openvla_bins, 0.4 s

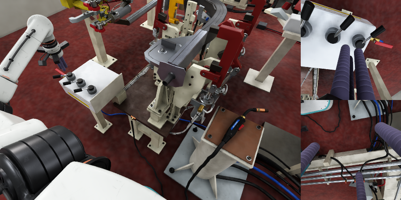R 505 159 297, 0 60 80, -4 -80 60, 116. L -470 -176 858, -8 51 85, -99 -11 -3, 12. Camera 1437, 0 -60 -80

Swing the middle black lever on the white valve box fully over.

128 128 128 128 128 128 255 113 139 142 128 128 128 27
